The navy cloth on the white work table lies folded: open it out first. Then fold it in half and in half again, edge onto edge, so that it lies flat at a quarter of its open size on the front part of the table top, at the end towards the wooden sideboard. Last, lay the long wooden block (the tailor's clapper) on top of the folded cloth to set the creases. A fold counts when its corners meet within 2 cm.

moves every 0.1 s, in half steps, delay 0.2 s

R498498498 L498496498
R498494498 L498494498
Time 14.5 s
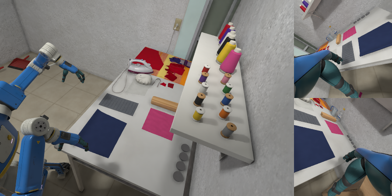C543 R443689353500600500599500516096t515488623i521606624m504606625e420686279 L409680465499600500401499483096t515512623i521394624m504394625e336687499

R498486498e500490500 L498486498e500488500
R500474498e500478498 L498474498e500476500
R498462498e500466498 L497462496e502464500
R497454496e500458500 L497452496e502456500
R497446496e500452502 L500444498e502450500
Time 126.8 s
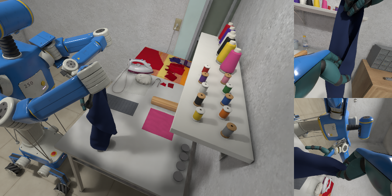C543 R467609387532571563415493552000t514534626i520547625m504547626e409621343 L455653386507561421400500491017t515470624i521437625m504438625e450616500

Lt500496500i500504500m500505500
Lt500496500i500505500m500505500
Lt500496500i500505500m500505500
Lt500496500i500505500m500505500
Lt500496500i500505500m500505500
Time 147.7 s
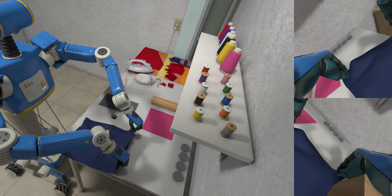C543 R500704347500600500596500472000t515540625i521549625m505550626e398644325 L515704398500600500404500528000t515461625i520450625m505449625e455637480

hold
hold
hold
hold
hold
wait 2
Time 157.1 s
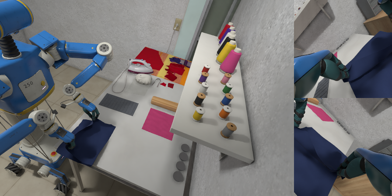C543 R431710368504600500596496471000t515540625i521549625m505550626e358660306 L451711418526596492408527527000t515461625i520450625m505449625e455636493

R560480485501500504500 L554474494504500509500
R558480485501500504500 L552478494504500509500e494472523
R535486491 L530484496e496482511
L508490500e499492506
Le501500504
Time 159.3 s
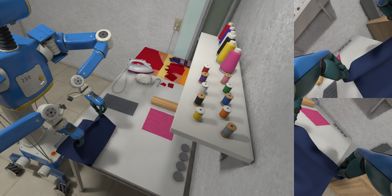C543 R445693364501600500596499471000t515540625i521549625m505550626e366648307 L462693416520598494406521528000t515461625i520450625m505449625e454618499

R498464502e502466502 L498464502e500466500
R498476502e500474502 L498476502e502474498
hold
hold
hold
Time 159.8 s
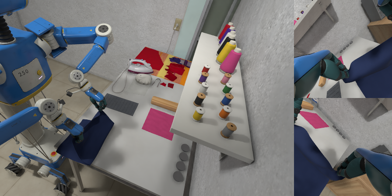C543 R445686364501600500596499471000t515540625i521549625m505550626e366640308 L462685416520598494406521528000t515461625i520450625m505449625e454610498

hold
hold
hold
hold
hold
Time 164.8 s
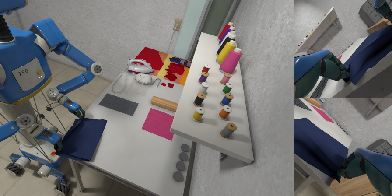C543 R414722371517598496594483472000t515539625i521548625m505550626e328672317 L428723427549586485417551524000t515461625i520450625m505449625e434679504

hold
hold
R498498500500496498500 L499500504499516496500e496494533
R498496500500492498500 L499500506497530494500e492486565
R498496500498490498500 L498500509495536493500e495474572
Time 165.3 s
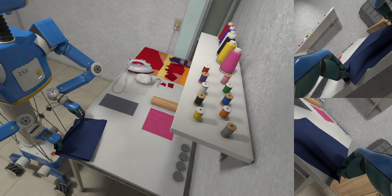C543 R414722371517598496594482472000t515539625i521548625m505550626e328672317 L428723427549586484418552525000t515461625i520450625m505449625e434680504

R498498500498490498500 L498500509495538493500e509460557
R498500498498492498500 L500500508495538493500e519450545
R498500498500492498500 L501500506495538493500e523444538
R498498500500490498500 L501500506495540493500
R498498500498490498500 L501500506495540493500
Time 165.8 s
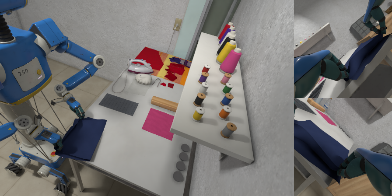C543 R414722371519598496596480480000t515539625i521548625m505550626e327668315 L427723427546581464434558547000t515461625i520450625m505449625e435672519

R498498500497490496500 L499498504495538493500
R498498500499490496500 L501498504495538493500e517448515
R498498498500490498500 L501498504495538493500
R498498498500492498500 L500498502495536495500
L500500502497524496500
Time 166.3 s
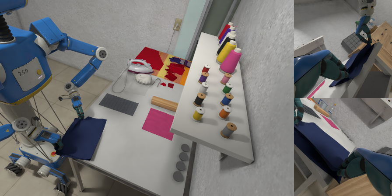C543 R414722371522598498597478489000t514539625i521548625m505550626e325665313 L427723427535576445458565563000t515460625i520450625m505449626e440658526

L501500504
hold
hold
hold
R498496500500498500500t502519493i499490496m500495497 Lt502481493m500506497
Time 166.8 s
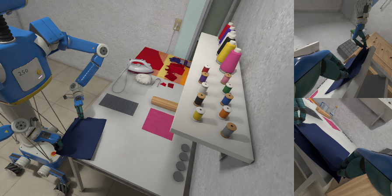C543 R414722371523597498597477491000t514539625i521548625m505550626e325663312 L427723427529574440468567567000t514460625i520450625m505449626e441653527

Rt502508496i500500499m499504499 Lt502489496i500505498m500500499
Rt501490499i500517502m499518500 Lt501503498i501492500m499491499
Rt501479499i500526501m500523501 Lt501511499i501484500m500486499
Rt501477500i499526500m500518500 Lt500513499i501481500m500486499
Rt500484500i500517498m500513499 Li500487499m500491500
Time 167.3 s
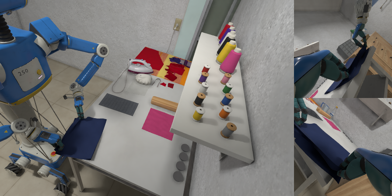C543 R414722371523597498597477492005t515537624i521555627m504559625e325662312 L427723427529574440468567567001t515461624i521447626m504445625e441653527

R498498502i500507499 Li500496500m500497501
Rm500504500 Lt500501501
hold
Li500501500
hold
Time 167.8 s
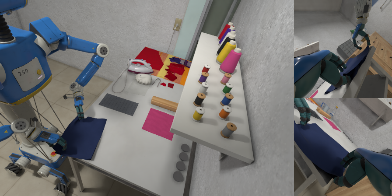C543 R414722371523597498597477492044t515517624i521577625m504576625e325662312 L427723427529574440468567567025t515473624i521433625m504433626e441653527

hold
R500496500 L498496502
R500490500499500504500 L495490505
R503482506500498508500e504508501 L494484509
R507478513502496510500e459568544 L494482511
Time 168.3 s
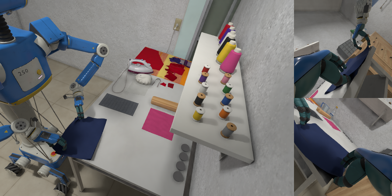C543 R414722371522598498597478492045t515517624i521577625m504576625e325662312 L427723427529574440468567567024t515472625i521433625m504434626e441652527

R503478504502496510500e414620597 L494482511
R499478494500498510500e415634632 L492482512
R498482490498500509500e445626651 L494482511
R503482493498500509500e478620673 L496484511
R504484497498496509500e508600675 L500484512502502502500
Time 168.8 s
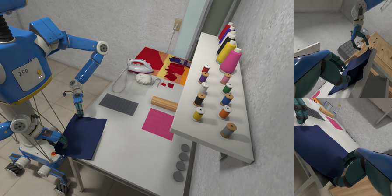C543 R414717372513599500599487495045t515517624i521577625m504576625e313682329 L426718430529574440468567567024t515472625i521433625m504434626e441649530

R509482502498484509500e533556598 L504480511509508502500
R517480505497472507500e549516499 L507476507517516505500
R525478501497464507500e558498450 L510474500522520506500
R526478499499464506500e560490440 L514476497524520508500
R527478501501464504500e558480432 L516476497524520508500
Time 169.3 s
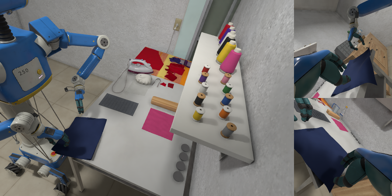C543 R417712372505600500599495509045t515517624i521577625m504576625e316702358 L427714433522580444472560575024t515472625i521433625m504434626e441640533

R527478503499464504500e558478438 L516476499522522508500
R527480503499464504500 L516478499522522508500
R525482503499464504500 L518482497523520506500
R527486503500462502500 L521486492523520504500
R527488503500462500500 L524486489522522500500
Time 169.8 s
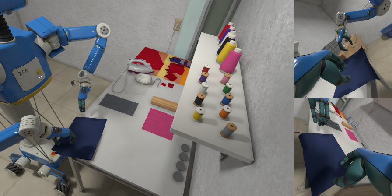C543 R424708372501600500591500542045t515517624i521577625m504576625e331697342 L431709432507591460485541590024t515472625i521433625m504434626e444620532

R527492505502464500500 L526490487520520500500
R526494507500464500500 L528490485520520498500
R524496508500464500500 L525490481520520498500
R524496508500464500500 L525492481520520498500
R523496506500462500500 L525492479520520498500
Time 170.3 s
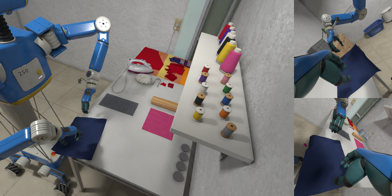C543 R432706373500600500571500571045t515517624i521577625m504576625e345693335 L438707429501598478503522598024t515472625i521433625m504434626e447607522

R525494505500462500500 L523490481522520498500
R526496507500464500500 L523492483522520498500
R524496508502466500500 L522494486518518499500
R515496505502478500500 L513494492510510500500e505502481
Le501504496
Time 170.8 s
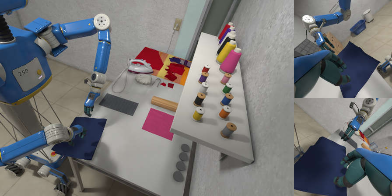C543 R439705375500600500542500591045t515517624i521577625m504576625e358688332 L445706425500600497522502598024t515472625i521433625m504434626e450599507

L498498502
hold
hold
hold
hold
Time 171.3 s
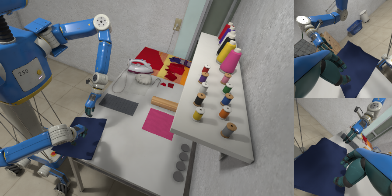C543 R441705375500600501536500593045t515517624i521577625m504576625e362687332 L446705424500600500525500597024t515472625i521433625m504434626e450599505

R498498500 L498500500
hold
hold
hold
R493532497498492500500 L500530498502494500500t500508500i500492500m500492500
R489566494498484500500e482516514 L500564498502488500500
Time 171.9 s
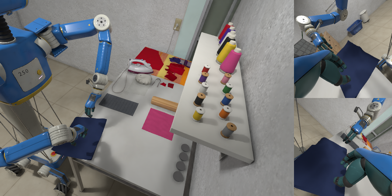C543 R441705375500600501536500593045t515517624i521577625m504576625e362687332 L446706424500600500525500597024t515472625i521433625m504434626e450599505

R490574492500484500500 L497572496500486500500
R495560493500488498500 L497560496500488498500
R495546497 L496546499
R498532500 L496536501
R498516500 L496520503
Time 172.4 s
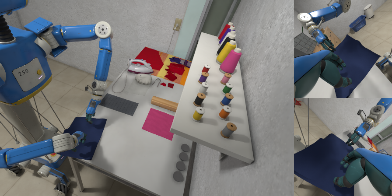C543 R439720373500600500526500596045t515517624i521577625m504576625e358690334 L446720423500600501516499599039t515480625i521426625m504426626e453606496

R498504502
L498498500
hold
hold
hold
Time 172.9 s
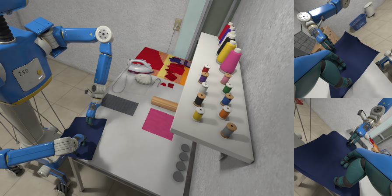C543 R439725373500600500526500597045t515517624i521577625m504576625e357691335 L446725423500600501515499599040t515480625i521425625m504426626e454610494

L500496502
R498496502
L498496500
hold
hold
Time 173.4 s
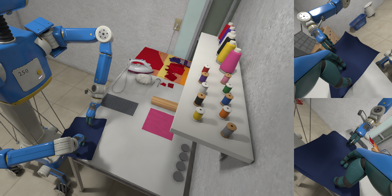C543 R439724373500600500526500597045t515517624i521577625m504576625e357691335 L446725423501600501515499599040t515480625i521425625m504426626e454610495

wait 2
L498498502
R498498500
R498500500 L498500502
hold
R498500502 L498500500
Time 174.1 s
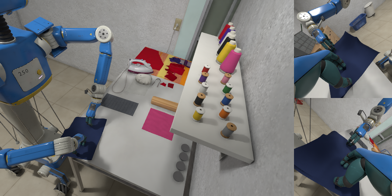C543 R439724373500600500526500597045t515517624i521577625m504576625e357691335 L446725423501600501515499599040t515480625i521425625m504426626e454610495

R502500502 L502500500
R506500501 L506500501
R510500500 L510498500
R510500500 L512498500
R510500500 L512500498
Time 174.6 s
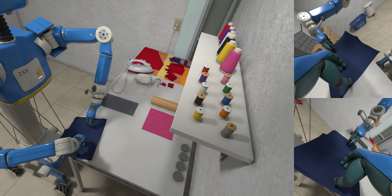C543 R440725373500600500526500597045t515517624i521577625m504576625e358691336 L446725423500600501515499599040t515480625i521425625m504426626e455611495

R510500498 L510500500
R512500498i500499500 L510500500
R512500500t500501500 L512500500
R508498500 L510500500
Rm500501500
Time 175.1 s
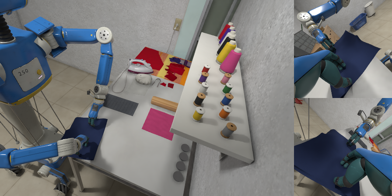C543 R443725373500600500526500597044t515517624i521577625m504576625e361690336 L449726423501600501515499599040t515480625i521426625m504426625e455613497

R500500500 Lm500499500
L498500500t500501499
hold
R500488500t500487500i499514500m500512500 L495486505498498500500t500506500i500495500m500493500
R502466498500498502500t500471499i499529499m500524500 L490460510492494501500t500505500i500493500
R502454500t500471498i500529498m500526500 L481446510486488501500i500495500m500495500
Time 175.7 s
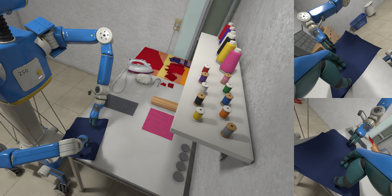C543 R444725373500600500526500597044t515517624i521576625m504577625e362690336 L451726423500600501515499599040t515481624i521426625m504426625e455614497

R499460506500498500500t500482498i500516498 L469450508482482499500i500499500m500499500
R498472511t500495499 L456462506480478500500m500501500
R501484514500496500500 L449468501477474498500
R501490516i500499501 L445474500475472499500e496506521
R501492516500496500500 L445478500475474499500
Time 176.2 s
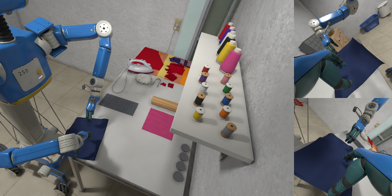C543 R445717374500600500524500597096t515488623i521605624m504604625e365688335 L444714424501599486500514599050t515485624i521421625m504420625e452607506

R499492518500496500500 L442482497475474499500e500548535
R500492520500496500500 L443482490475472497500
R501496526500496500500 L444490482475472495500
R502500532500494500500 L445498468476472490500
R503504536500494500500 L449504455475474488500e510616447
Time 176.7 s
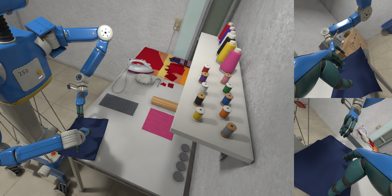C543 R445716378499600500521500598096t515489623i521604625m504604625e367688336 L431710422508594467478534591050t515486624i521421625m504420625e452615512

R503506538500496500500 L447508447475474488500e500632433
R502504542500496500500 L447512447475472486500e487640429
R500502545500494500500 L450512448477472486500e470638428
R501506540 L456516451479474488500e460622436
R502514532500496500500 L468522459482480489500e456598449
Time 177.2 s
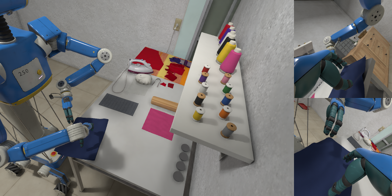C543 R447717389499600500516500599096t515489623i521604625m504604625e371689340 L416711409529582450460558571050t515486624i521421625m504420625e452647499

R502520522 L480528471484486491500e463570464
R499526516 L494536481489490494500e472548479
R498522509 L502530489493494495500
L501514496
R498500502
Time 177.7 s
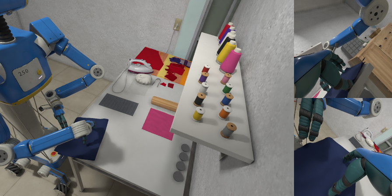C543 R447723396499600500513501599096t515489623i521604625m504604625e373691344 L411719400543572445455570556050t515486624i521421625m504420625e442671487

hold
hold
R498504502 L510502500
R498510502 L522506500
R500510502 L526504497
L521500494
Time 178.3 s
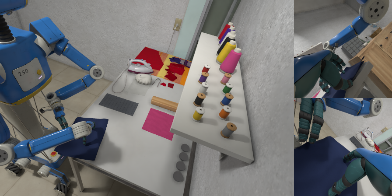C543 R447724396499600500513500599096t515489623i521604625m504604625e373691345 L413720399544571445455571555050t515486624i521421625m504420625e441672487

R498500500 L519498492e509486496
L519496490
L518494488
L518494488
L517494491
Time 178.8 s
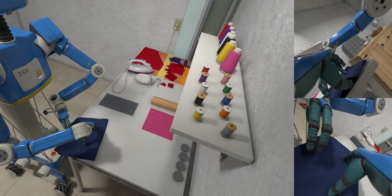C543 R447725396499600500513500599096t515489623i521604625m504605625e373692345 L419721397544571445455571555050t515485624i521421625m504420625e443669487

L515494491
L509494494
hold
Rm501500501
L498498502
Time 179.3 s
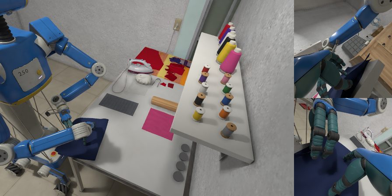C543 R447725396499600500513500599096t515489623i521604625m504605625e372692345 L423720394544571445455571555050t515485624i521421625m504420625e445667487

hold
Rm500499500
hold
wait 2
L498500500
L498504500
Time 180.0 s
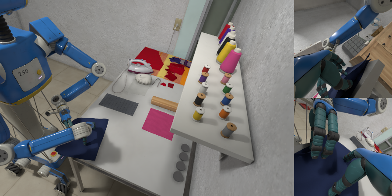C543 R447725396499600500513500599096t515489623i521604625m504605625e372692345 L423720395544571445455571555050t515485624i521421625m504420625e445667487

L498508502
L500510502
L500510500
L500508500
Lt500506501
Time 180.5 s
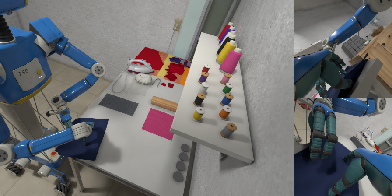C543 R447725396499600500513500599096t515489623i521604625m504605625e372692345 L422721395544571445455571555046t515482624i521421625m504420625e444668487

Lt500508501
Lt500509501
Lt500511501
Lt500512501
Rm501499501 Lt500513501
L500506502t500513501
Lt500514501
R500500500 Lt500515500
R504500499 Lt500516500
R508500499 Lt500517500
R512500500m500499500 Lt500518500
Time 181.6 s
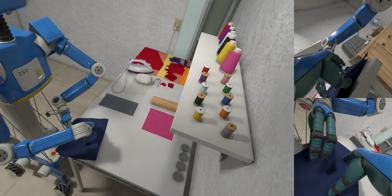C543 R447725396499600500513500599096t515489623i521604625m505604626e372692345 L422722395544571444455571555045t515481624i521421625m504420625e444668487

R512500500m499499500
R512500498 Lt500519500
R512500498 Lt500520500
R512500500m499499500 L498506502
R512500500 Lt500521499
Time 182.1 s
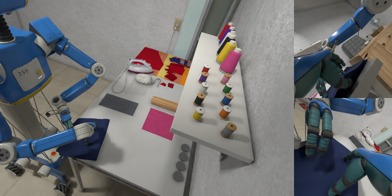C543 R450725396499600500513500599096t515489623i521604625m505604625e375691346 L423721395544570444455571555046t515482624i521421625m504420625e444668487

Lt500521499
Rm499500500
Rm498500500 L498508502t500521499
L498506502
hold
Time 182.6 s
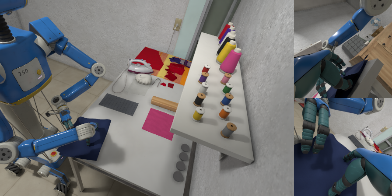C543 R452725396499600500513500599096t515489623i521604625m505604625e377690346 L422721394544570444455571555049t515484624i521421625m504420625e444668487

hold
L500508502
Lt501518499
Lt501517498
L499506504t501515498
Rm500501500
R500498500 Lt500512499
Rm500501501 Lt501509499
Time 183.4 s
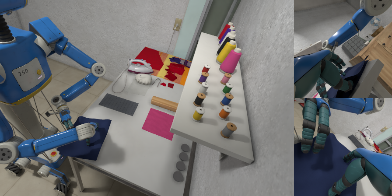C543 R452725395499600500513500599096t515489623i521604625m503604625e377690346 L422721394544571444455571555052t516488623i521421625m504420625e444668488

Lt501507499
Lt501505499
hold
L500506500t500506500
Lt500505500
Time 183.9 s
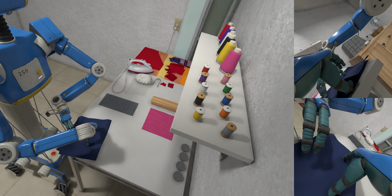C543 R452725395499600500513500599096t515489623i521604625m504605626e377690346 L422721395544571445455571555052t516488622i521421625m504420625e444668488

L500506502
R500500500m500500499 Lt500504501
hold
L500506500t499504501
L500506500
Lt499505501
L500506500
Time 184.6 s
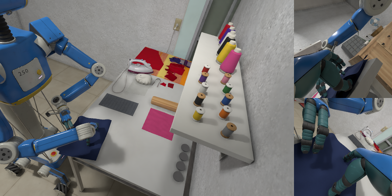C543 R452725395499600500513500599096t515489623i521604625m504605625e377690346 L422722395544571445455571555048t516484622i521421625m504420625e444669488

Lt499505501
L500506502
hold
Lt500507501
Rm500499501 L502506500t499508502
hold
R504500499 Lt499510502
R508502499
R510502498 Lt499512501
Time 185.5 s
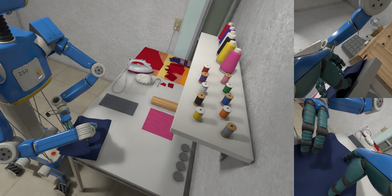C543 R452725395499600500513500599096t515489623i521604625m504604625e377690346 L422722395544571445455571555045t515480623i521421625m504420625e444669488

R510500498 L502508502
R510500498 Lt500513501
R510502500m499500500 Lt500514501
R510502500 L500506500t499515501
R508500499 Lt499516501
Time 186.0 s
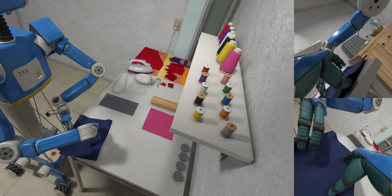C543 R455725395499600500513500599096t515489623i521604625m505604626e379689347 L422722395544571444455571555045t515480623i521421625m504420625e444669488

R506500499 Lt500516501
L500508502t500517501
L500508502t500517501
Lt500518501
Rm499500500 L500506502
Lt500519500
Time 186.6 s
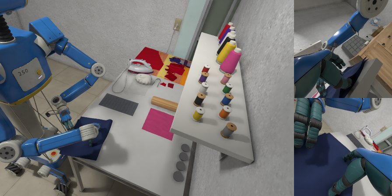C543 R456725395499600500513500599096t515489623i521604625m505604625e380689347 L422721395544571444455571555046t515482624i521421625m504420625e444669488

Lt500519499
R500502500500500500500 Lt500520499
R500502500502500500500m498499500
L498506502t500520499
R500502500
R500502500500500500500
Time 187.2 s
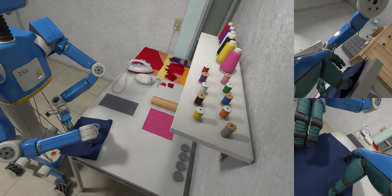C543 R456726395499600501513499599096t515489623i521604625m504605625e380689347 L422721394544570444456571555048t515483624i521421625m504420625e444669488

R500502502500498500500t500501500
R502504502500496500500
R504504499500494500500m500500501 Lt501517499
R504502499500494500500 L501506504t501516499
R504502501500494500500
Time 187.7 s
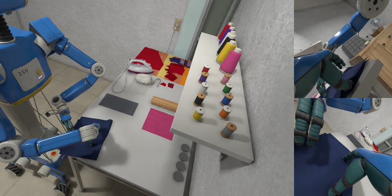C543 R456726395500600501512499599096t515489623i521604625m503604625e380689347 L422721394544570444456571555050t515485624i521421625m504420625e444669488

R502504502500494500500 L498508502t501514499
R502504500498494500500m500501500 L498508502t501513499
R502504500498494500500t499501500 Lt501512499
R504504501500494502500 Lt501511499
R502502502498494502500 Lt501510499
